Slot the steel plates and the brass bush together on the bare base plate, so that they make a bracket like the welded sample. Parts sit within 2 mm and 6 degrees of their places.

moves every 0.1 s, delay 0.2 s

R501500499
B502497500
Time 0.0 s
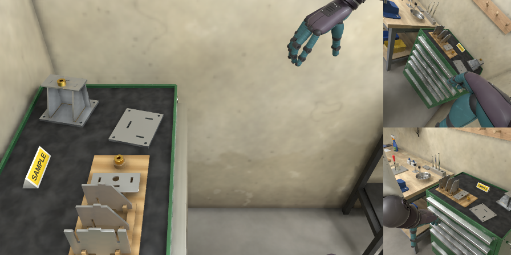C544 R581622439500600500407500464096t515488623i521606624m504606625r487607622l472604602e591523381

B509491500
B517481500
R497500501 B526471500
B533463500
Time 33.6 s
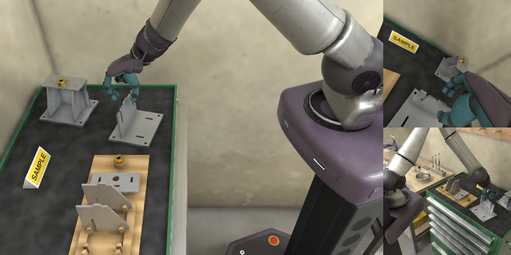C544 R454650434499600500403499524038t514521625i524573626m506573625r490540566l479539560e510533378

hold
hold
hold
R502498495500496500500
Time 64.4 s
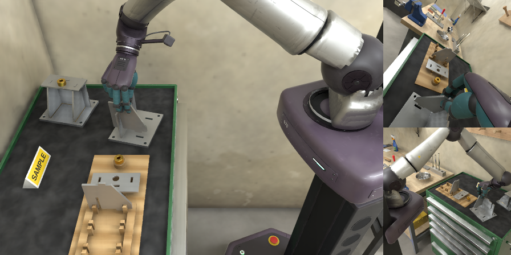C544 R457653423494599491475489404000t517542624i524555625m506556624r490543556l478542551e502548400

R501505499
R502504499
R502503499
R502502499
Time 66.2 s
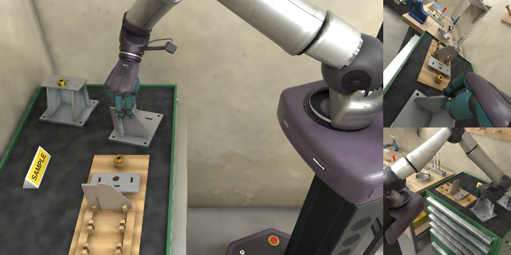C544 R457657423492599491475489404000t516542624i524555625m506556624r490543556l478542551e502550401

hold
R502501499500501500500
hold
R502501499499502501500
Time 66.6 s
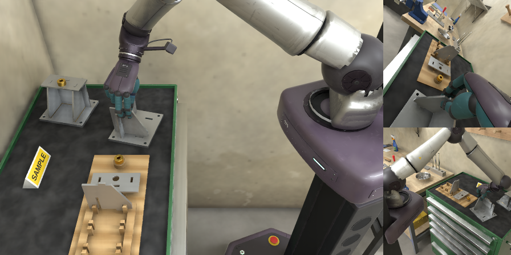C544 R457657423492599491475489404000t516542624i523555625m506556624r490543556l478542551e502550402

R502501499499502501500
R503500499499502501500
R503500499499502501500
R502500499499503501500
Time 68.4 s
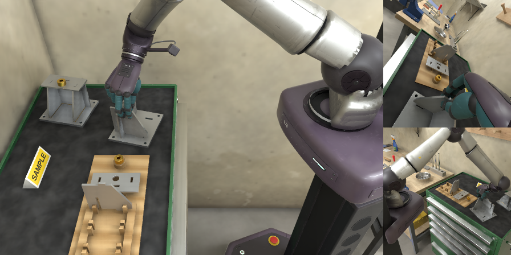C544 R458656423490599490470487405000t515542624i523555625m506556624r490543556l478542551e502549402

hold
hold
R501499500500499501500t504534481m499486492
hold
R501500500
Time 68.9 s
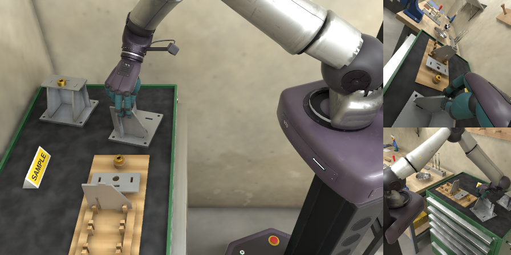C544 R458656423490599490471487405000t515542624i523555625m506556624r490543556l478542551e502549402

hold
hold
R502499499500500500500
hold
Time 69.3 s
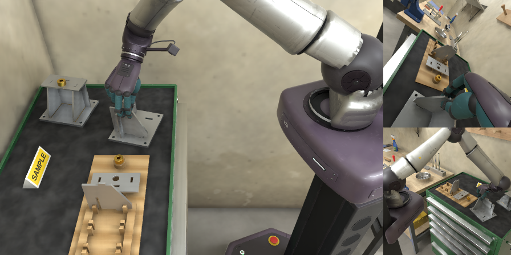C544 R457656423490599490471487405000t515542624i523555625m506556624r490543556l478542551e502549402

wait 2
R501499500
hold
R501500500
R502501500
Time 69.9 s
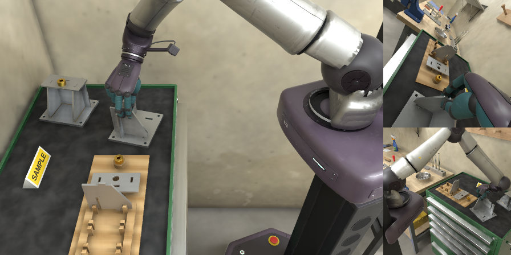C544 R458657423490599490471487405000t515542624i523555625m506556624r490543556l478542551e502549402

hold
hold
hold
hold
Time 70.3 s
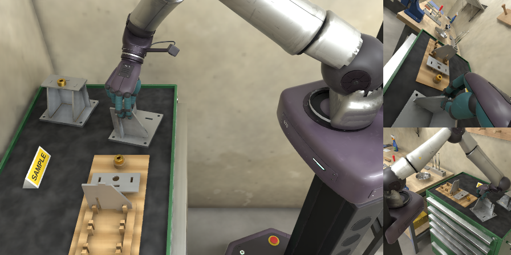C544 R458657423490599490471487405000t515542624i523555625m506556624r490543556l478542551e502550402

R501500499
R502501499500500501500
R502502499
R502502499
R502501500500501501500
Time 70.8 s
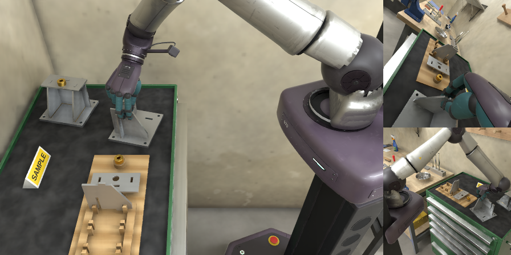C544 R458658423489599490472487405000t515542624i523555625m506556624r490543556l478542551e502550402

R502501500
R502501500
hold
hold
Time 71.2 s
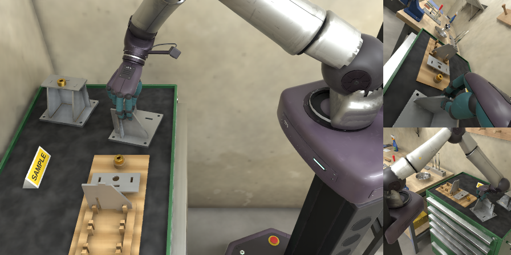C544 R458658423488599490471487405000t515542624i523555625m506557624r490543556l478542551e502550403

R502502500t501518492i498489495m500492496
Rt501500500i500499500m500499500
Rt500498500i500502500m500502500
Rt500496500i500504500m500504500
Rt500488500i500511500m500511500r500499502l500499501
Rt500479500i500518500m500518501r501496503l501497503
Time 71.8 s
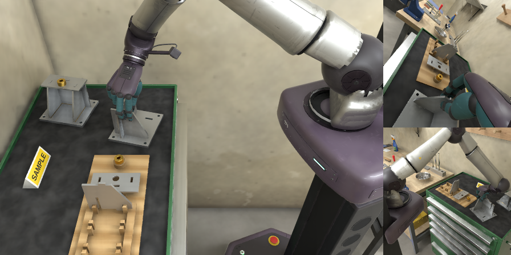C544 R458658423488599490471487405002t515540624i524556626m506558625r490543556l478542551e502550403

Rt500483500i500514500m500512501r500499505l500499504
Rt500491500i500507500m500505500r500499504l501498504
Rr500501505l501499506
Rm500499500r500499505
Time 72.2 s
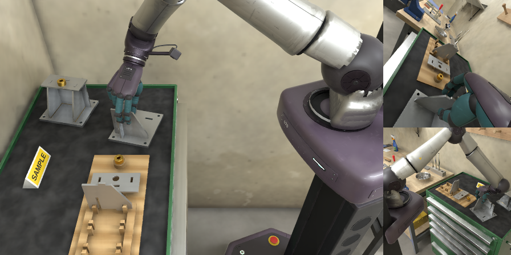C544 R458659423488599490471487405035t515522624i524572625m506574625r490540559l478540553e502550403

R501497499r500499504l500500503
R502493499r500500502
R503487499r500500501l500500501
R503481499
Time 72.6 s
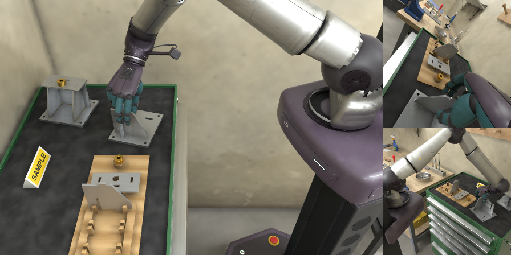C544 R458659423488599490471487405038t515520624i524573626m506573625r490540565l479539559e502550403

R502474499
R502469500
R501472500
R501481500
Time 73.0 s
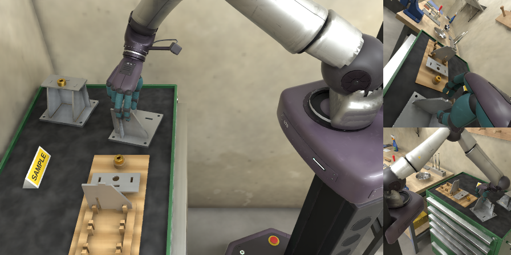C544 R458654423488599490471487405037t515520624i524573626m506573625r490540566l479539560e503547402

R501490500
hold
hold
hold
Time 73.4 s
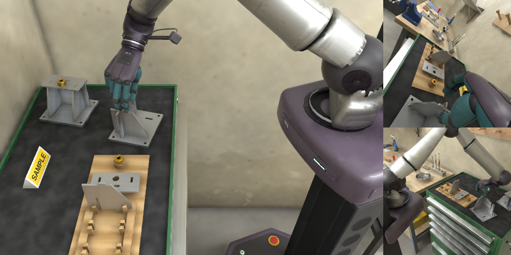C544 R458647423488599490471487405037t515520624i524573626m506573625r490540566l479539560e506543400

R501498492501499500500
R500496482502497499500
R499494469502495498500
R498492459503494498500
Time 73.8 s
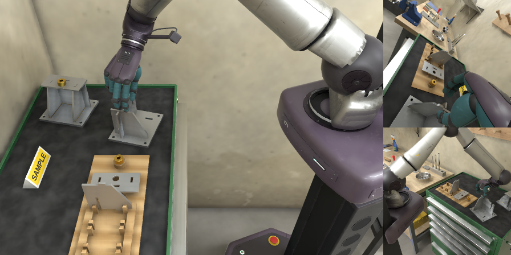C544 R458647422489599490471487405037t515520624i524573626m506573625r490540566l479539560e506543400

R498492454503494497500
R498493452503493497500
R498494451503493497500
R498494451503493497500
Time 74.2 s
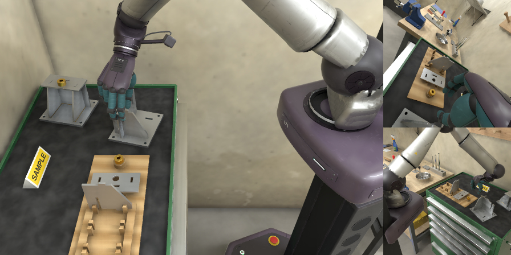C544 R457645409492599493478491403037t515521624i524573626m506573625r490540566l479539560e507538390

R498495450503493497500
R498496450503493497500
R498499449503493498500
R497500449503493498500
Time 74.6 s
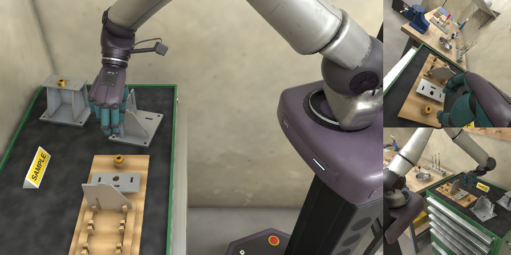C544 R456643393496600496485495401037t515521624i524573626m506573625r490540566l479539560e509536380

R498500448502493498500
R498499449502494498500e506497476
R499499450502494498500
R500501453502494499500
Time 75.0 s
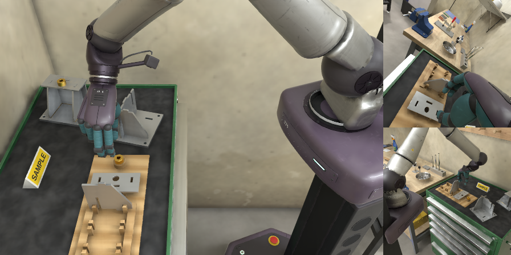C544 R455644377499600498492498400037t515521624i524573626m506573625r490540566l479539560e510535371

R500509457501494499500
R499518463501494500500
R499526475
R500530486
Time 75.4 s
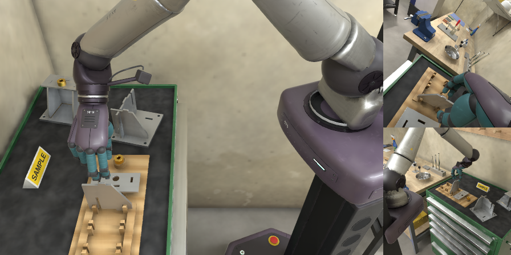C544 R454645365500600500498500400037t515521624i524573626m506573625r490540566l479539560e511535366

R501528495
R502523499
R501514500
R501508500
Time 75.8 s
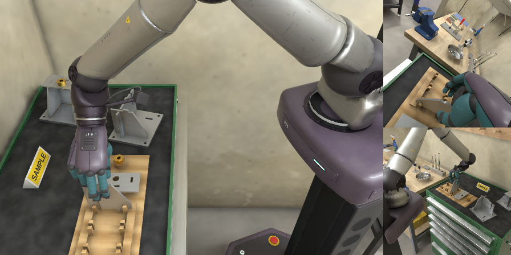C544 R454654360500600501501501400037t515521624i524573626m506573625r490540566l479539560e508540363

hold
hold
hold
hold
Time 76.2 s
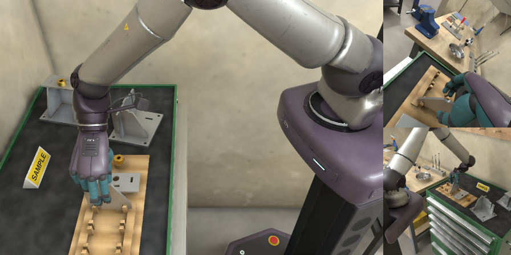C544 R454657360500600500501500400037t515521624i524573626m506573625r490540566l479539560e506542363

hold
R501499501
R501499502
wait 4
Rt500504500i500495500m500495500
hold
Rt500504500i500494500m500495500
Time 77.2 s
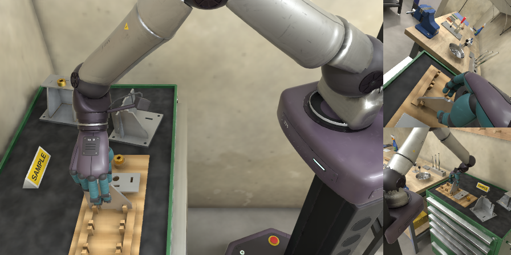C544 R454657360500600500501500400037t515521624i524573626m506573625r490540566l479539560e506542363

Rt500504500i500494500m500495500
Ri500494500m500495500
Rt500503500i500494500m500495500
Rt500504500i500494500m500495500
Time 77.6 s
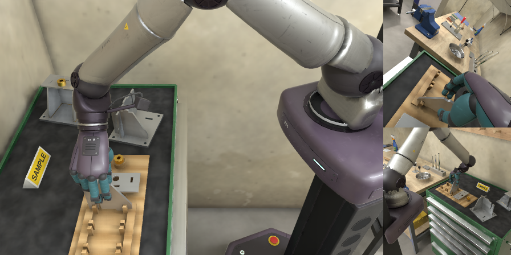C544 R454657360500600500501500400025t515526624i524565626m506566625r490540566l479539560e506542363

Ri500494500m500495500
Rt500504500i500494500m500495500
Rt500504500i500494500m500495500
Rt500504500i500494500m500495500
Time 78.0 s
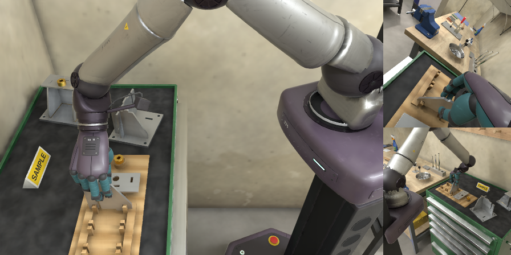C544 R454657360500600500501500400016t515529624i524559626m506560625r490540566l479539560e506542363

Rt500504500i500495499m500495500
Rt499504500m500495500
Rt499505500
Rt500507498i499495499m500497498l500500499
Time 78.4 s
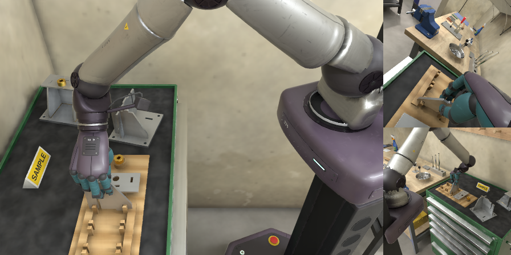C544 R454657360500600500501500400005t516533624i524552626m506554626r490540566l479539560e506542363

Rt503522491i497488495m499491494r500500498l500501498
Rt505534482i494481491m499484489r500500497l501500497
Rt505537479i494480489m499483489l501501497
Rt505537480i493480490m499483490r500500497
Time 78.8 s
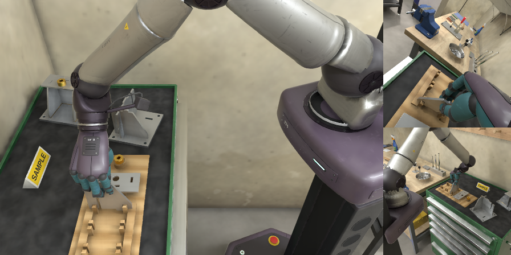C544 R454657360500600500501500400001t515536624i524551626m506552625r490540565l479539559e506542363

Ri493479490r500500497l500500498
Rl500500498
R501497501i494478489r500500497l500500498
R501495501
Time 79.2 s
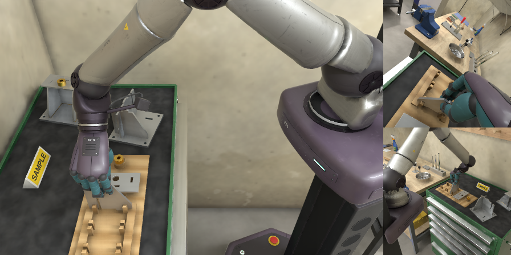C544 R454657360500600500501500400000t515537624i524551626m506551624r490540562l479540556e506542363

R501491500r500501497l500501498
R501487500
R501483501
R500478501i494479489r500501498l500501498
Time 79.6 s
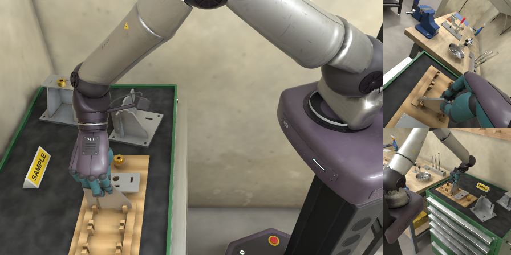C544 R454656360500600500500500400000t515537624i523551626m506551625r490540559l479540553e507541363

R501474503
R501471507
R503467515500501500500r499502499
R503462524500502500500
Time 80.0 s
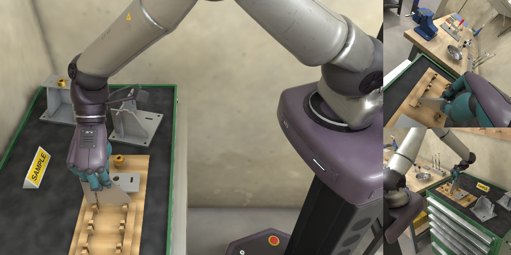C544 R454650360500600500500500400000t515537624i524550626m506551625r490542556l478541551e509538363

R503461532500503500500
R503464538500504500500
R503470543500505500500
R504476547499505500500
